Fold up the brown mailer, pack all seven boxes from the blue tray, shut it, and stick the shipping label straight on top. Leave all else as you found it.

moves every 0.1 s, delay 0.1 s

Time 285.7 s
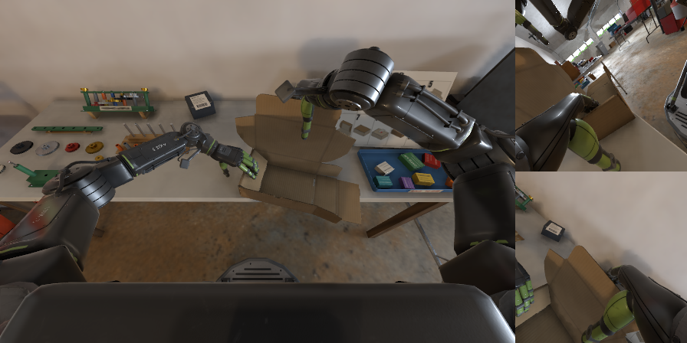C555 R528575347498598520488479597096t515488623i521606624m504606625r487607622l472603603e601561298 L484635341532594491409533525096t515512623i521399625m504395625r488393621l472395602e404583296 E500555

hold
hold
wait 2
Li500507501
hold
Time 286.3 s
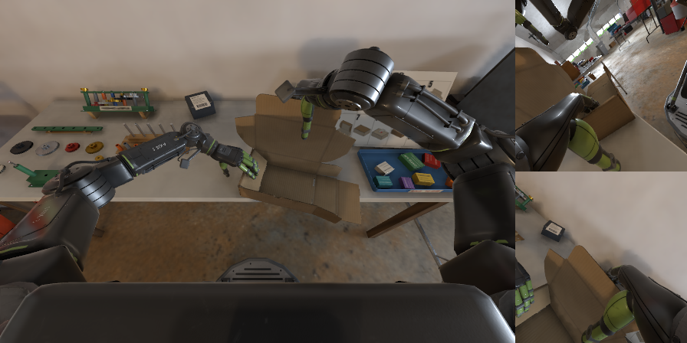C555 R528575347498598520488479597096t515488623i521606624m504606625r487607622l472603603e601561298 L484635341532594491409533525096t515512623i521400626m504394625r488393621l472395602e404583296 E500555

Li500506501
hold
Lt500494501i500507502m500503500r500505500l500503501
L501501499501500502500t500490502i500501501m500505500r500506500l500504502
L504502499501500504500t500490501i500499500m500505500r500506500
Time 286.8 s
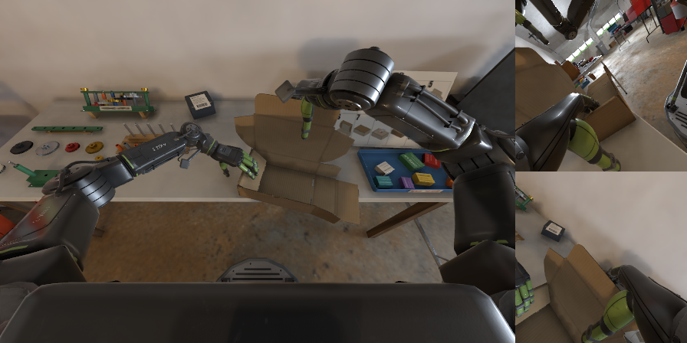C555 R528575347498598520488480597096t515488623i521606624m504606625r487607622l472603603e601561298 L484635341532594491409533525095t515508624i521402626m504396625r488396621l472398603e404583296 E500555

L506502499501500505500t500493500i500498499m500505500r500506500
L507502499501500505500t500495500i500497499m500499500r500506500
L507502499502500505500t500494500m500499500r500506500
L506502499502500505500t500493500r500501500l500496498
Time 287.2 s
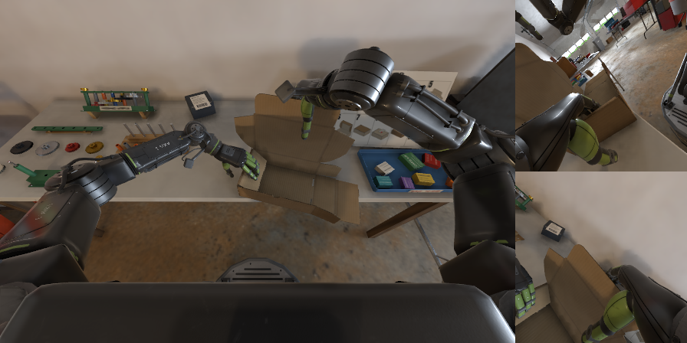C555 R528575347498598520488480597096t515488623i521606624m504606625r487607622l472603603e601561298 L486636341525596493407527525085t515499624i521399626m504399625r488403621l472399604e406581298 E500555

L504501499t500494500
Lt500494500
Lt500494500
Lt500495500
